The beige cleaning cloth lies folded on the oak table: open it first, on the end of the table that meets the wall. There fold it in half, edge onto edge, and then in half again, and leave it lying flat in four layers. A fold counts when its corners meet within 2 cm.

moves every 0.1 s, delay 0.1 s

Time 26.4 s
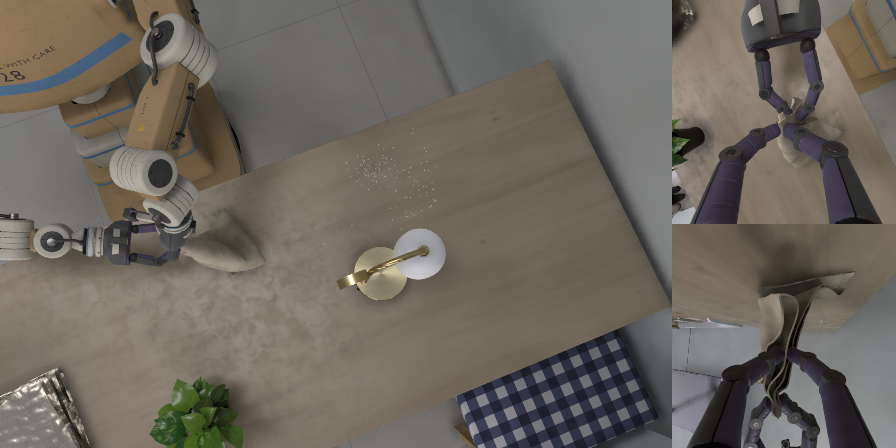C580 R416770282593537501499500600000t500492648i500509648e296731291 L420754281476595482507520598002t500507647i500489647e438687349

Rt500520489i500473485
hold
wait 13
L499498502t500491496i500512495
L500495502t500492497i500511496
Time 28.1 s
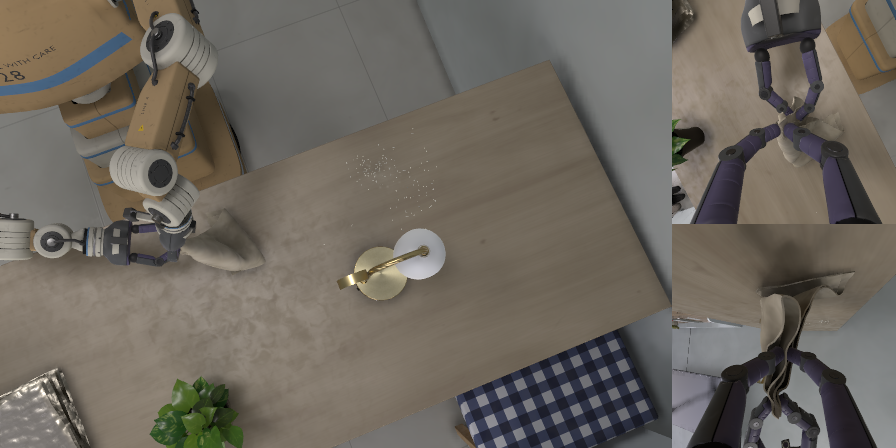C580 R416770282593537501499500600000t500493647i500509648e296731291 L420754281475595482507520598002t500507647i500489647e438687349

L500493502
L500493503t500493497i500510496
L500493503
L501493502e497495501
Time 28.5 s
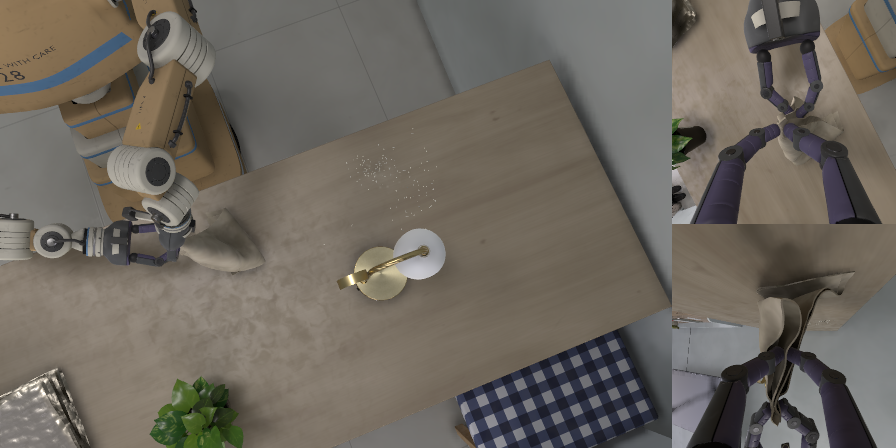C580 R416770282593537501499500600000t500493647i500509648e296731291 L421752281476595482507520598002t500507647i500489647e437685349

L501493502
L501493503
L500492502i500509497
L500493502
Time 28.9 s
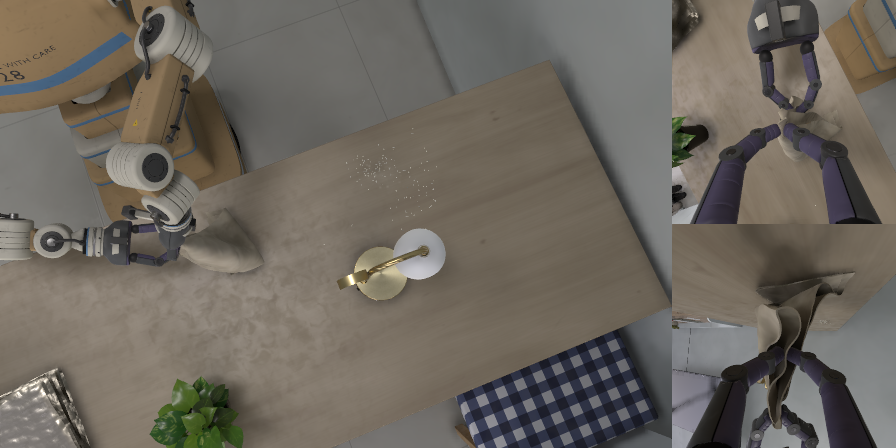C580 R416770282593537501499500600000t500493647i500509648e296731291 L422749281475595482507520598001t500507647i500490647e436683350

L500493502
L500494503
L500494503
L500493503
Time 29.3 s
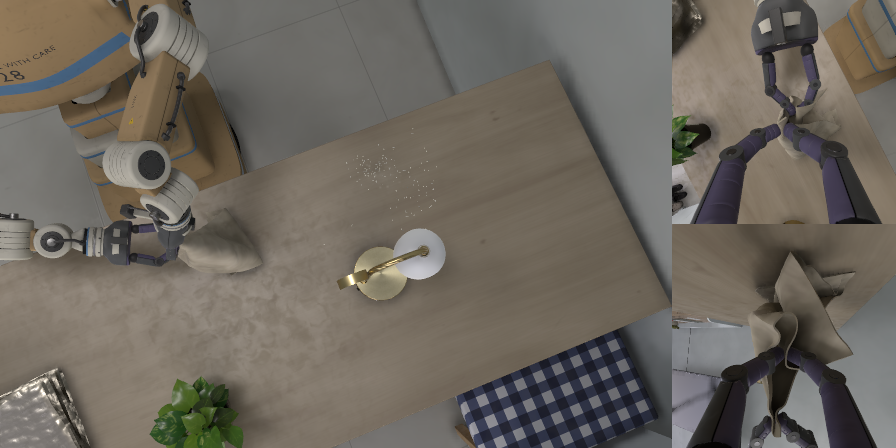C580 R416770282593537501499500600000t500493647i500509648e296731291 L422747281476595482507520598001t500507647i500490647e435682350

L500493502
L500495502
hold
hold
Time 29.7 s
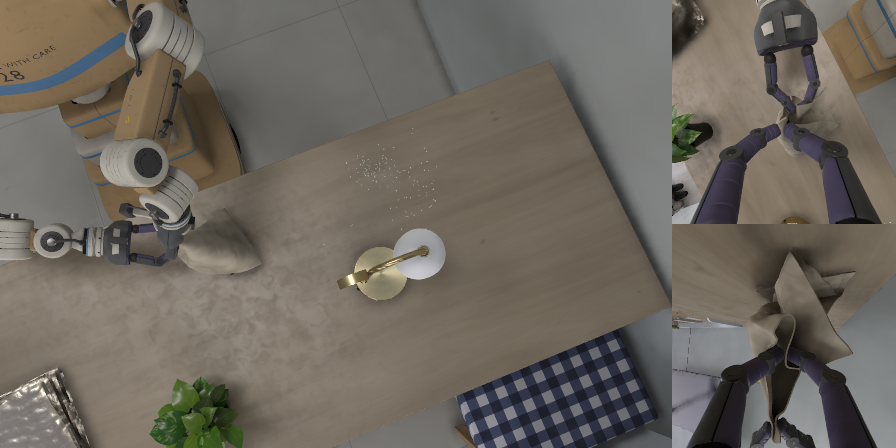C580 R416770282593537501499500600000t500493647i500509648e296731291 L422745281476595482507520598001t500507647i500490647e434681350

hold
hold
hold
L498499503
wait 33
R498493500493497500500t500519491i500475487 L503494503498502501500t500493497i500510496
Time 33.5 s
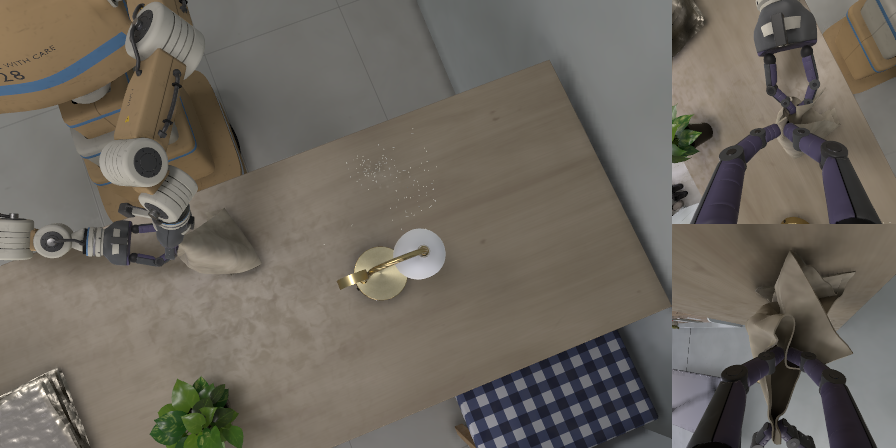C580 R416770282593537501499500600000t500493647i500509648e296731291 L422745281475595482507520598001t500507647i500490647e434681350

R496486499486494501500t500517492i500477489 L508490504496505501500t500490495i500515494
R495482499482493502500t500516492i500478489 L511487505495507501500t500489495i500516493
R496483499482493502500i500479490 L510487504496507501500
R495484498482492502500t500515493i500480491 L510487504496507501500
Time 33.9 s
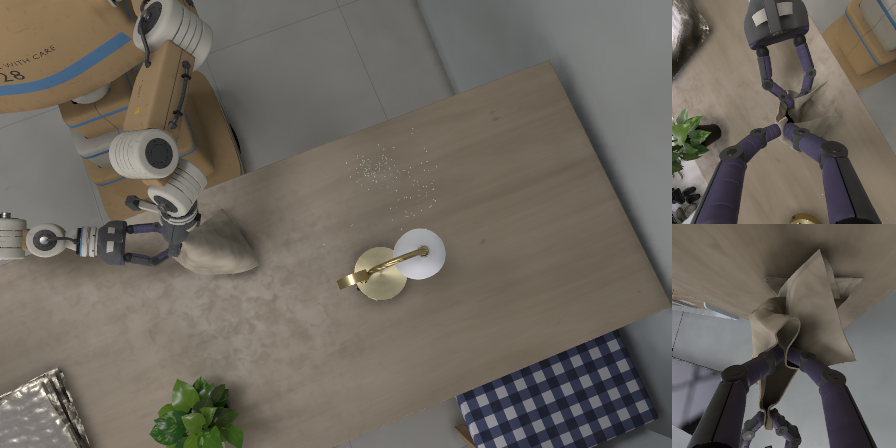C580 R415764281592540501489525596000t500493648i500509648e295725289 L427740281472594479516527595000t500507647i500490647e438679353

R495484498483492502500t500514493i500481491 L510487504496506501500
R495483498483493502500 L511487504496506501500
R496482499483493502500 L510487504495507502500
R496483499483493502500t500514494i500482492 L510488504495507501500
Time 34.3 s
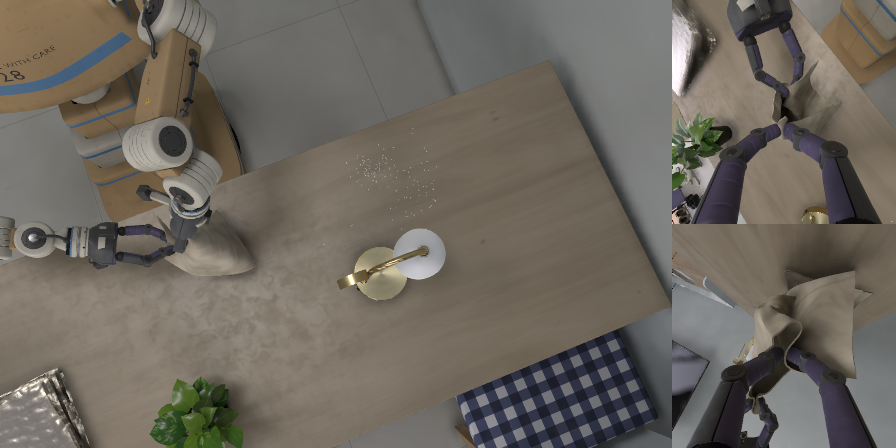C580 R413758280591542500479545587000t500493648i500509648e294717288 L431735282468592476523532592000t500507647i500490647e440677356

R496484499483493502500 L510487504496506501500
R495483498482492502500 L510486504496506501500
R495483498483492502500e500480501 L509487504496507501500
R495483498483493501500t500513494e499480500 L509488504495507501500
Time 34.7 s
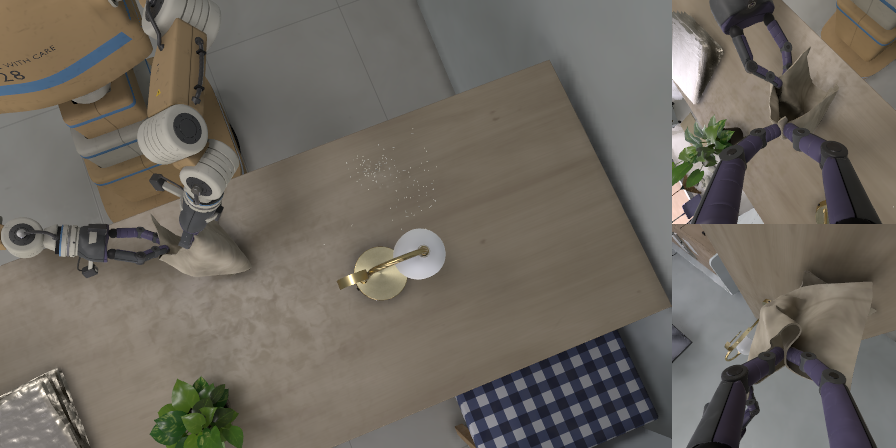C580 R411751279590545499468566568000t500493648i500509648e294709288 L436730283464589473532539586000t500507647i500490647e441675358

R495483498483493501500 L509488503495507501500
R496483497483492502500 L509488502495506501500
R496484495484492503500 L508489501494506500500
R496483494484492502500 L508489501494505499500
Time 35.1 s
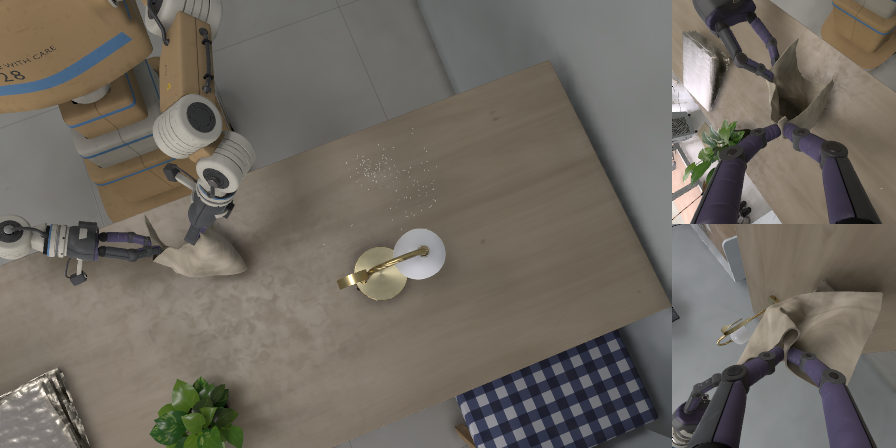C580 R410746277589546498461577550000t500493648i500509648e293701289 L440726283461587470539545581000t500507647i500490647e443674359

R496483494484492502500 L508489501494505499500
R496484494484493502500 L507488500494506500500
R496483494484492503500 L508489500493506500500
R496483494484492503500 L508489501494505500500
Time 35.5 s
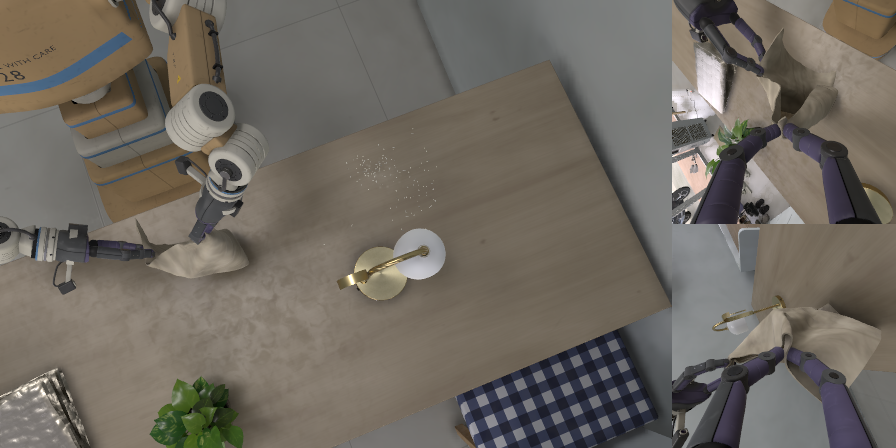C580 R409739274587549497454585525000t500493648i500509648e293694290 L443721282459585466545551573000t500507647i500490647e444674361

R496483495484492502500 L507489501494505500500
R496484495484492502500 L507489500494506499500
R496484494484492502500 L507489500493506499500
R496483494484492502500 L507489500494505500500
